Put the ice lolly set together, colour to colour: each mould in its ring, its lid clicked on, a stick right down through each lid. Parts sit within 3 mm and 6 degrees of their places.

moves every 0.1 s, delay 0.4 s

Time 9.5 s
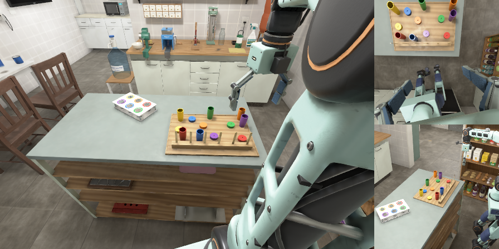C542 R553575355499600501597500523138e529503270

hold
B500501500
B501503499
B503507497
B505511496
B506514495
B508517493
B509520492
B510523491
B511525490
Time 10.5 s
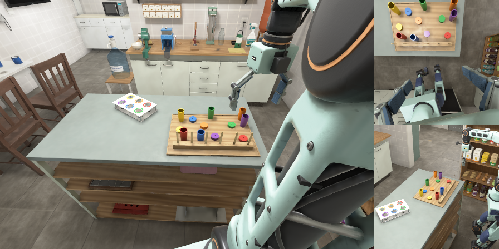C542 R553575355499600501597501523138e528503270

B513528489
B513530488
B514532487
B515534486
B516535486
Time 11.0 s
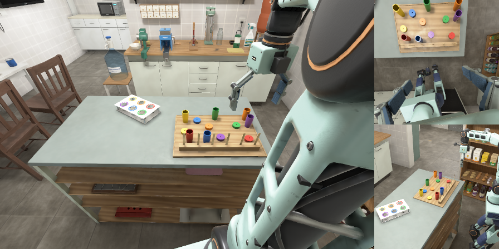C542 R553575355499600501597501523138e529503270

B517537486
B517537485
B517538485
B517539485
B517539485
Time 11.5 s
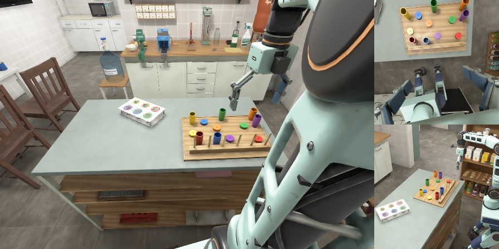C542 R553575355499600501597501523138e527503271

B517538484
B517537485
B517537486
B516535486
B515534486
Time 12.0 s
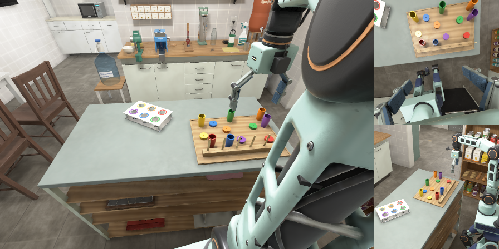C542 R553575355499600501597500523138e529503270

B514532487
B514530488
B513528489
B511525490
B509522491
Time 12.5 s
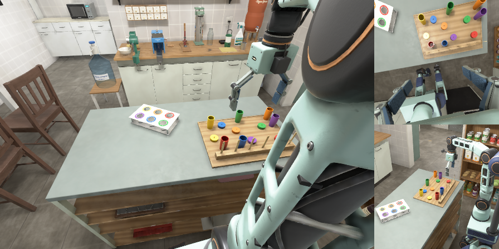C542 R553575355499600501597500523138e527503271

B508520492
B508517494
B506513495
B504510496
B503507497
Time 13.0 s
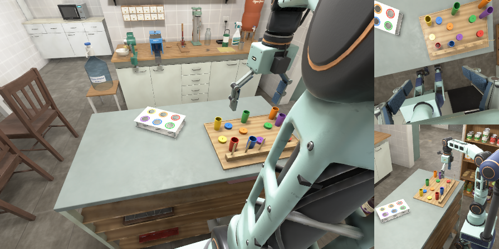C542 R553575355499600501597500523138e529503270

hold
hold
hold
hold
hold
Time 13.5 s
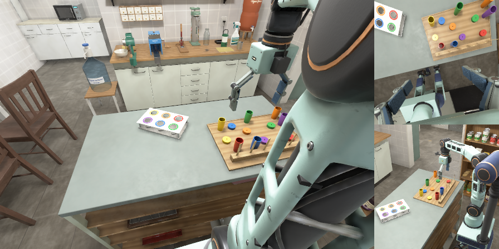C542 R553575355499600501597500523138e528503270

R499508509501499500460
R498517520503499500460
R496525530504498501460
R496530535506497502460
R496532538507497502460
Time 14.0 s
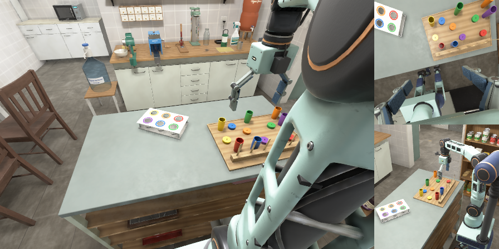C542 R553575355499600501597500523138e529503270

R496532538508497502460
R496532539508496502467
R496533538508496502500
R496533539508497502500
R495533539509497502500
